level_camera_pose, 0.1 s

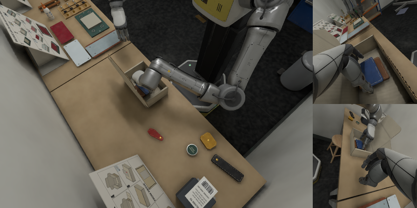R -211 711 747, 0 100 0, 12 0 -99, 31, tips 15 27 134, 25 74 136, 7 74 135, -11 74 131. L -111 804 477, 4 100 6, 68 1 -73, 72, tips 9 10 133, 17 -110 135, 7 -47 80, -11 -43 71. Base. Camera 1654, -5 91 40, 100 5 0
R447678437500600500512500401031t500500500i500500500m500500500r500500500 L472701369504600506568501427072t500500500i500500500m500500500r500500500 B500500500

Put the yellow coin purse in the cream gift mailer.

L472696369504600506568501427072i500498500
